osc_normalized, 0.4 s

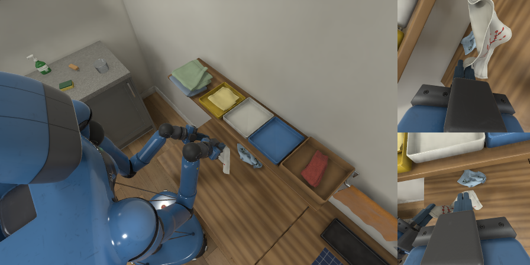R 511 -69 312, 71 2 -70, 3 -100 0, 2. L 511 55 236, 71 -45 -54, -69 -31 -66, 6. Base. Camera 205 -392 1138, 28 47 -84, 78 -62 -9

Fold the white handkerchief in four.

[0.010, -0.023, -0.175, 0.000, 0.059, -0.011, 1.00, -0.006, 0.221, 0.131, 0.381, -0.077, -0.044, 0.95, 0.000, 0.000, 0.000]
